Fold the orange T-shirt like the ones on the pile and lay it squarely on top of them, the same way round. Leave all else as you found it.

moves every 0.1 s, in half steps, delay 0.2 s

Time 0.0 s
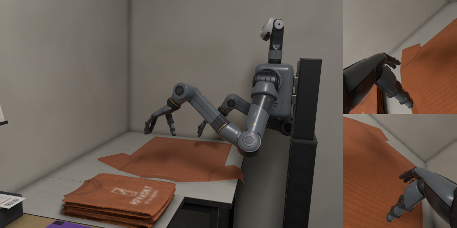C510 R558612705499600500406500535096t517487622i529606624m506607625r482607621e664598706 L491589623499600500594500466096t517513622i529394623m506393625r482393621e580589576

hold
R498500501
R490500507502504503500
R479500519504510509500
R466498531508516517500
R453494544513522523500e485506517
R438488555516524531500e479508521
R427480563518526539500e474510522
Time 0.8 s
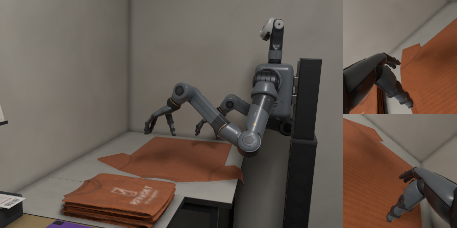C510 R552611711491599504410490543096t517487622i529606623m506607625r482607621e662599708 L491589623499600500594501466096t517513622i529394623m506393625r482393621e580589576

R419468572521526547500e470510523
R413454574524522555500e467508526
R409438569525516562500e465506530
R407424559527506568500e459506532
R407412546528494569500e454506532
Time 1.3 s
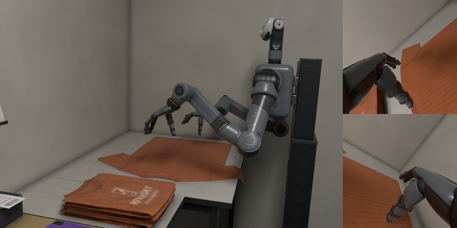C510 R529602729455585527435448556096t517487622i529606623m506607625r482607621e653602714 L491589623499600500594501466096t517513622i529394623m506393625r482393621e580589576

R408406525529482568500e450504533
R411408502530470563500e447502536
R417418480532456551500e444498535
R422436461532444539500e441494535
R427460450530438523500e440492533
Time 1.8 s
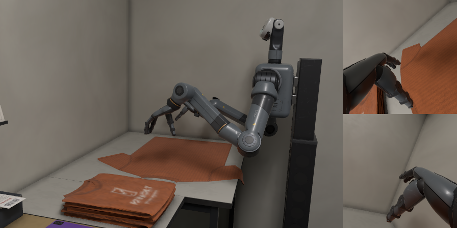C510 R503576736412535532474408531096t517487622i529606623m506607625r482607621e638603724 L491589623499600500594501466096t517513622i529394623m506393625r482393621e580589576

R433490448530436503500e437488533
R440520455527438482500e437484533
R449544469523444465500e440480533
R456564491521456449500e440478531
R465574520517470437500e441476528
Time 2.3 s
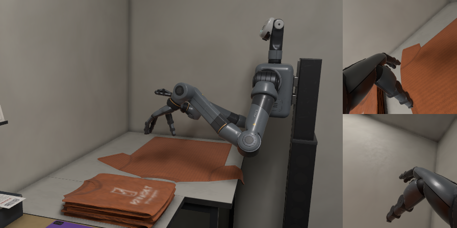C510 R484572722405528485473404491096t517487622i529606623m506607625r482607621e622599733 L491589623499600500594501466096t517513622i529394623m506393625r482393621e580589576

R476576544514486429500e445474524
R487572565513502427500e449470522
R498560582508518428500e453470521
R506546591506528432500e456470518
R513532593507536440500e459472516
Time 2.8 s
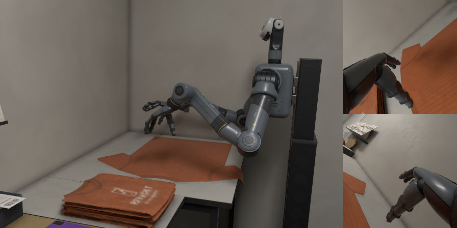C510 R477593731442579478426438472096t517487622i529606623m506607625r482607621e607591739 L491589623499600500594501466096t517513622i529394623m506393625r482393621e580589576

R519518591507542447500e463472514
R523508586506544455500e469474511
R524498577505544464500e473476511
R524494565505540471500e476480508
R520492550506534478500
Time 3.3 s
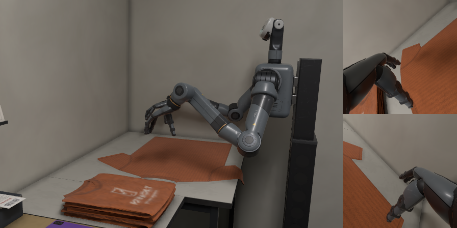C510 R483600756484599495401484503096t517487622i529606623m506607625r482607621e597584743 L491589623499600500594501466096t517513622i529394623m506393625r482393621e580589576

R515490536505526484500
R511492524503516490500
R507496512502508496500
R502500503
hold
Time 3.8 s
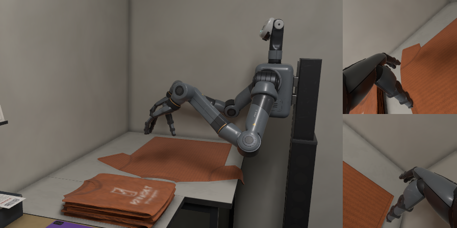C510 R488599767499600499404500528096t517487622i529606623m506607625r482607621e594581744 L491589623499600500594500466096t517513622i529394623m506393625r482393621e580589576

hold
L484502515500504500500t500499501i500501501m500502500r500502500
L465504530500508500500t500496501i500502501m500501500r500505500
L457504536500510500500t500486504i499508503m500505501
L458504534500510500500t500495501i499506501m500503500r500502500
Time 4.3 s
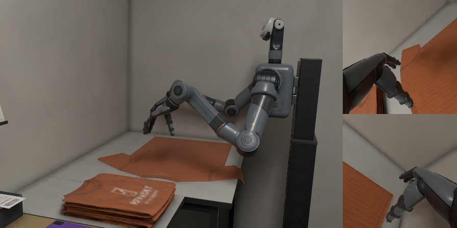C510 R488598767500600500404500528096t517487622i529606623m506607625r482607621e594581744 L487590626500600500593500463096t517511622i529395624m506394625r482396621e576588578

L461504535500510500500m500504500r500503500
L461504535501508502500t500500499i500502499m500504499r500505500
L461504535501508502500m500504500
L460504536500510500500t500496500i500504500m500505500r500505500
L458504534500510500500t500499500i500501500m500501500r500504500
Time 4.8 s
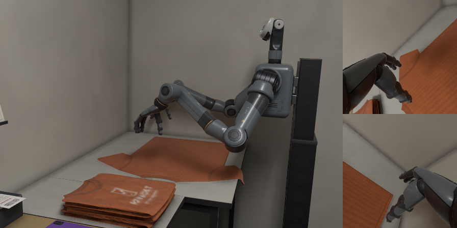C510 R488599768500600500404500528096t517487622i529606623m506607625r482607621e594581744 L476591636500600500589500455085t517504624i528403625m506401624r483402621e565585583

L460504533501510502500t500493501i500504501m500502500r500505500
L460504533501510502500t500498500i500502500m500502500r500502500
L463504531500508500500t500497500i500503500m500505500r500502500
L477500520i500499500m500501500
L493500508501502502500t500487500i500506500m500504500
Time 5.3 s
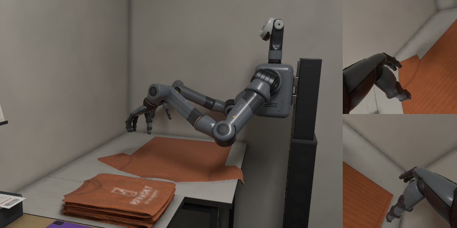C510 R488599768500600500404500528096t517487622i529606623m506607625r482607621e594581744 L464592645500600500585499447075t517499624i528408625m506405625r483407621e555581590

Lt499500500i500501500m500502500
Lt500496500i500503500m500503500
Lt500506499i500498499m500501500
hold
Re496502488
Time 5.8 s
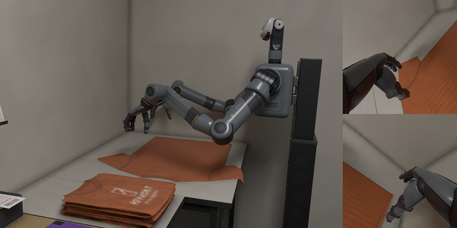C510 R488599767500600500404500528096t517487622i529606623m506607625r482607621e594581744 L464592646500600500584500446067t517494624i527410625m506409625r483408621e554581591

Re488504471 Lt500502500i500499500
Re484504459
R500500497e484502459
Re489500476
hold
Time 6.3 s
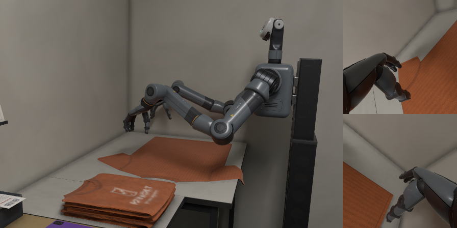C510 R488599768500600500404500528096t517487622i529606623m506607625r482607621e591582737 L463592646500600500584500446073t517498623i528408624m506409625r483408621e554581591

hold
hold
R503498498 B501500500
R508498497 B503500500
R509500496 B506500500
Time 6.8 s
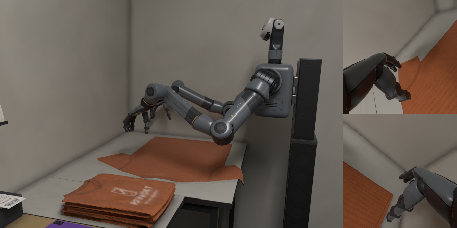C510 R488598768500600500404500529096t517487622i529606623m506607625r482607621e591582736 L463592646500600500584500446073t517498623i528408624m506409625r483408621e554581591

R514502495 B508500500
R516504495 B510500500
R520502493 B512500500
R523498490 B513500500
R526500491 B514500500
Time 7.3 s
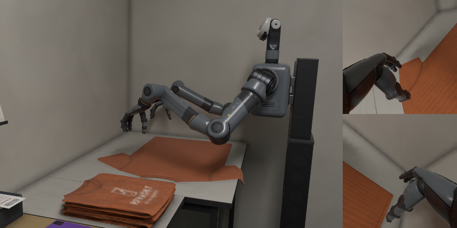C510 R488599768499600500404499529096t517487622i529606623m506607625r482607621e590585736 L459592647500600500584500446073t517498623i528408624m506409625r483408621e550581592

R528500491 B515500500
R527500489 B515500500
R527500489 B515500500
R527500489 B515500500
R526500491 B514500500
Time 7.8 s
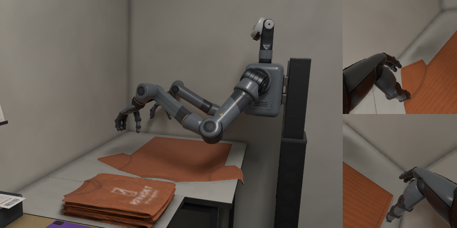C510 R488599768499600500404499529096t517487622i529606623m506607625r482607621e587589737 L451592650500600500584500446073t517498623i528408624m506409625r483408621e542581595

R521500491 B513500501
R520498493 B511500501
R518500494 B509500500
R514500495 B507500500
R509498496 B505500500
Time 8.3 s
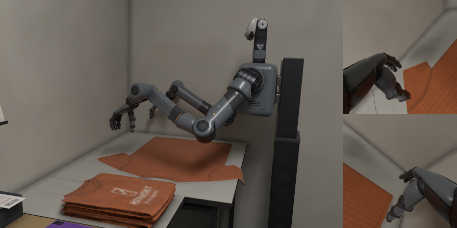C510 R487599768500600500404500529096t517487622i529606623m506607625r482607621e585592737 L445592652500600500584500446073t517498623i528408624m506409625r483408621e536581597

hold
hold
hold
hold
hold
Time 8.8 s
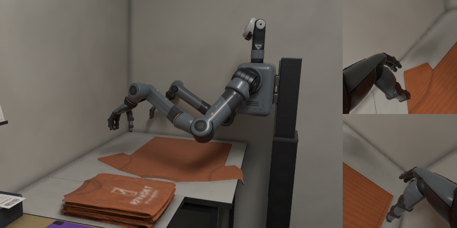C510 R487599768500600500404500528096t517487622i529606623m506607625r482607621e585593737 L444592653500600500584500446073t517498623i528408624m506409625r483408621e535581598

L497502502t500499500i500502500r500501500
R497506502t500502500i500499500m500499500r500497500 L491512514500506500500t500497500i500503500m500501500r500503500
R495514504t500508502i500496501m500497500r500495500e507500515 L482522529500512500500t500491501i500506501m500503500r500505500
R495518504t500504501m500495500e511500521 L478528534500514500500t500496500i500504500m500505500
R494518505t500508502i500495501m500499500r500495500e510500520 L478528534500514500500t500493500i500505500m500502500r500505500
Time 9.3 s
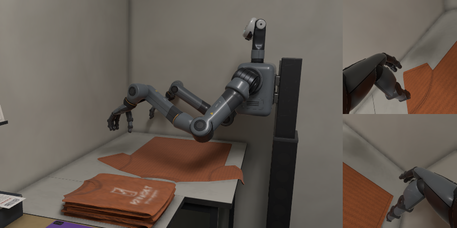C510 R486600768500600500404500528096t517490623i529604624m506606625r482604621e585593738 L442595655500600500582500443067t517495624i527412625m506410625r484411621e533580600

R495518504t500512502i499492502m500498501e508500517 L480528530500514500500t500501500i500501500m500502500r500502500
R495518504t500504500i499495500m500495500r500496500e508502517 L481528527500512500500t500501500i500501500r500504500
R497520502i500497500m500496500r500497500e509500516 L482526526501510502500t500494500i500505500m500503500
R497520502500498500500t500499499i500498499m500496500r500495500e509500516 L484528525501510502500t500499500i500502500m500502500r500502500
R497520502i500497500m500495500e509500516 L485528524500510500500t500497500i500503500m500505500r500502500
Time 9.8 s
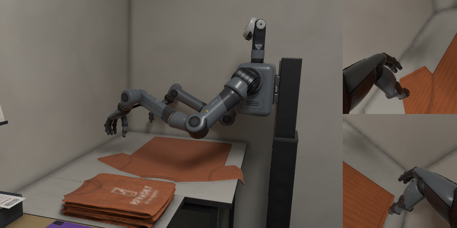C510 R485605769500600500404500528082t517499624i528596625m506600625r483598621e588593743 L436603664500600500574500433059t517491624i527417625m506414625r484417621e529578606

R497522502t500504500i500496500r500495500e509500516 L487528520500510500500t500497500i500503500m500502500r500503500
R497522502i500497500m500496500e510500513 L491526517501508502500t501488499i499507500m500503500
R498524501t500504500i500496500m500495500r500495500e510500513 L490528513501506502500t500497500i500502500m500504500r500503500
R499524498t500504500i500496500m500495500 L493528510500504500500t500498500i500502500m500503500
R498524501t500504500i500496500m500495500r500495500 L494528509500504500500t499503500i500499500m500503500
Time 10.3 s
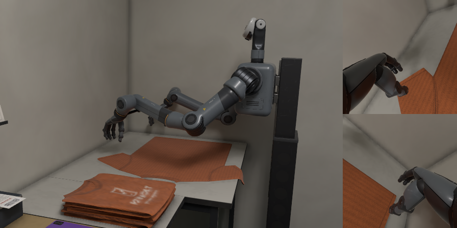C510 R484611769500600500404500527073t517503624i528591625m506593625r483591621e590593747 L433610669500600500568500427044t517481623i526423625m506419625r484420621e526576611

R498522501t500504500i500496500m500495500 L498528507
R500522500t500504500i500496500m500495500r500495500 L500528503
R502526499t500504500i500496500m500495500e509502506 L500528500t500501500
R503528500t500504500i500498500m500499500r500495500e510502510 L500528500
R501528502t500514499i499493499m500496499e509502506 L500528500
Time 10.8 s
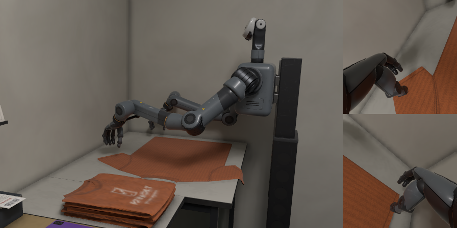C510 R483618769500600500404500527060t517509624i527584625m506585625r484584621e592593747 L432618670500600500567500426046t517484624i526422625m506422625r485421621e526577613

R500528500t500503500i500496500m500495500r500496500 L500530500
R500530500t500502500i500496500m500495500r500497500 L502530499
R502528499t500499500i500499500m500501500 L502526499
R502518499t500506500i500497500m500501500 L500516500
Rt500501500i500499500m500499500
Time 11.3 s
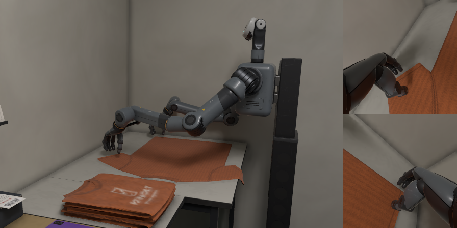C510 R484626769500600500404500527047t517515624i526578625m506580625r485579621e594594747 L432626670500600500567500426046t517484624i526422625m506422625r485421621e527578614

Rt500504500i500497500m500496500
Rt500497500i500501500m500497500
R500500500 L502500499
R500508500 L502508499
R500516500 L500516500
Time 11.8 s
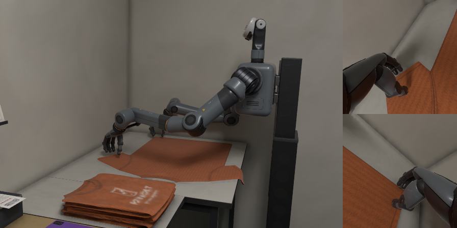C510 R484627769500600500404500527044t517517624i526577625m506578624r485578621e594594747 L432627670500600500567500426046t517484624i526422625m506422625r485421621e527578614

R500518500 L500520500
R500518500 L500518500
L500512500
R502504499 L500508500
L500506500
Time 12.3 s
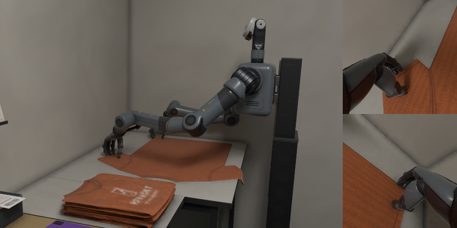C510 R483630769500600500404500527045t517516624i526578625m506578624r485578621e594594747 L432631670500600500567500426046t517484624i526422625m506422625r485421621e528579615

R502506499 L500506500
L500508500
R500508500t499500500 L500508500
R500508500 L500508500
L500510500
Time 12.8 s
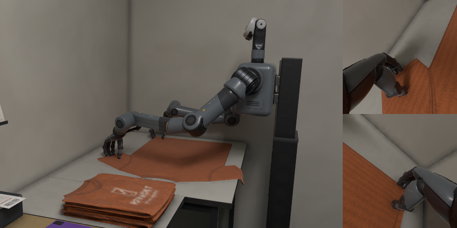C510 R483631769499600500404499527046t517516624i526578625m506578624r485578621e594594747 L432632670500600501567501426046t517485624i526422625m506422624r485421621e528579616

hold
Li500499500
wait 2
Rt500502500i500499500r500495500 L502510499t500497500i500501500r500505500
R503510500t501509499i500496500m500498500r501494500 L502510496t501491499i500504500m500502500r501507500
R504510499t501517497i499491499m500495499 L504510495t502482497i499509499m500505499
R506508498t502526494i499485498m500492499 Lt502473493i499515497m500509498
R504508499t502526492i499483496m500491498r500497500 L504508495t502475492i499516496m500510498r500503500
R504508499t501516495i499488497m500492498r500494500 L504508495t501485496i499512498m500508499r500505500
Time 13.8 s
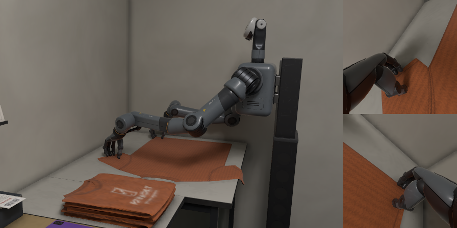C510 R484631769499600500404499527030t517527622i526573624m506575624r485573621e595595746 L432632670499600501567501426030t518473622i526428624m506425624r485428621e528579615

R504506499t500505499i500494499m500494499r501493500 L504506495t500496500m500506500r501507500
R506504498t499496503i500499501m500497501r501494500 L504506495t499504503i500502501m500503501r501506500
R504506499t499495503r500495500 L504508495t499505503i500501501m500502501r501506500
R504508499t499494503i500500501m500499501r500496500 L504508495t499506503i500499501m500501501
R504508499m500498501r500497500 L504510495t500505502i500499501m500501501r500504500
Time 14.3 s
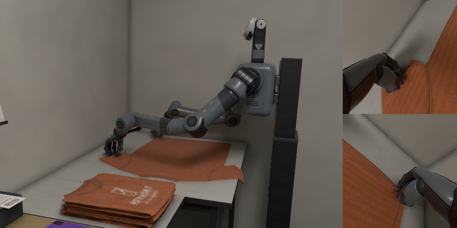C510 R485631769499600500404499527003t518543619i525561622m506565622r486565621e596595746 L433632669500600501567501426003t518457619i525441622m506436622r486436621e529580614

R507508500t500496502m500499501r500497500 L505512494t500505502r500503500
R507510500t500502500i500497500m500498500 L505512494t500501501i500501501m500501501
R506510498m500498500r500498500 L505512494i500502500
R506510498t501509497i499493498m500496499 L505512494t500494498i500505499m500503500r500502500
R506510498t501509496i499493498m500496499r500498500 L504512492t501491497i499507498m500504499
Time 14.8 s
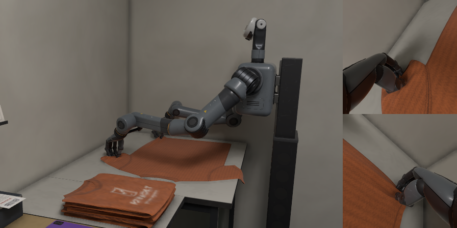C510 R486631768499600500404499527006t518540621i525561623m506563623r486560621e597596746 L433632669499600501567501426008t518463622i525439624m506437624r486441621e530580613

Rt502515494i499490497m500494499 L504512492t502485494i499510496m500506498r500502500
R506508501 L505510494m500505499
R507508500t502518492i499488496m500494498r500499500 L505510494t502483493i499511496m500505499r500501500
R507510500t503519491i499487495m500493497r500498500 Lt502483492i499513496m500505499r500501500
R507510500t503520491i499486495m500492497r500498500 L505510494t503482492i499514495m500505498r500502500
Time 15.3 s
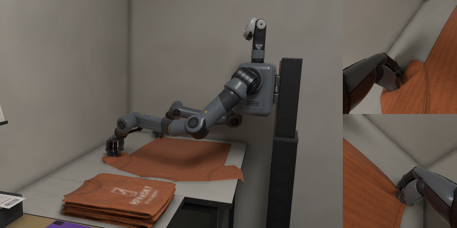C510 R487631768499600500404499527000t518543620i525558623m506560623r486558621e598596746 L434632668499600501567501426000t518457620i525442623m506442623r487443621e530581612

R506510498r500498500 Lt503482491i499515494m500506498r500503500
R506510498 L504512492i499515494
R504510499t503520490i499485494m500491497r500498500 Lt503481491i499516494
L502512496m500506498
Lr500501500
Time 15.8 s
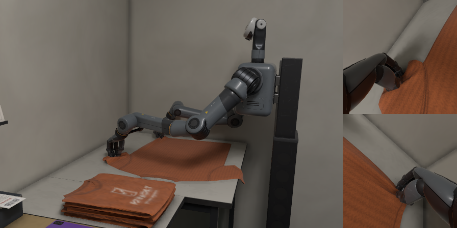C510 R488631768499600500404499527000t518543621i525559624m506560624r487556621e599596746 L435632667499600501567501426000t517455620i524442624m506444623r487446621e531581612

Rt503521490i499484494 Li499517494
L502510496t504480490m500507497r500502500
hold
Rm500491497 Lt504479490i499517493
Rr500499500 Lm500507497
hold
Rt503522489i499484494m500491496 Lr500501500
L500510497
R503506500499500496500 L503492498
R503502500 L505470496498498501500i499518493
R503496500499500496500m500490496 L508452497502494503500
